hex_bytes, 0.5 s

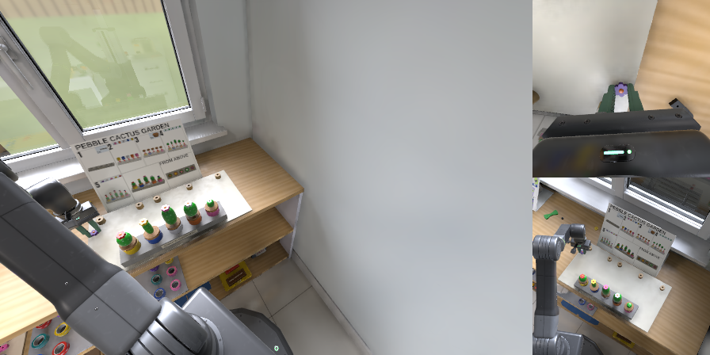R -666 679 417, 0 100 0, -68 0 -73, 21. Base. Camera 702, 0 69 73, 100 0 0

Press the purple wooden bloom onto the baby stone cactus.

99A5D3549802801796E58800800800
